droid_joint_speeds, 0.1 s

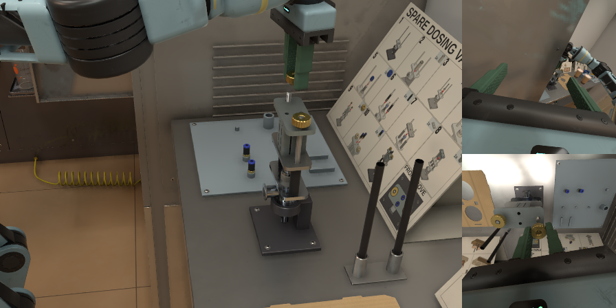R joints 117 46 -88 69 -87 100 -157, 580 -383 266, 0 0 -100, 1 100 0, 25. L joints 64 117 -4 142 -40 17 1, 333 212 546, 70 -70 -14, -70 -71 7, 110. Torso joints 467. Base. Camera 210 -1063 646, 30 77 -56, 93 -35 2

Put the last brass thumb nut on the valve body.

[-0.04, 0.06, -0.02, 0.14, -0.03, -0.03, 0.07, 1.00, 0.00, -0.01, -0.01, -0.01, 0.00, 0.00, -0.01, 0.00, 0.000, 0.000, 0.000, 0.00]
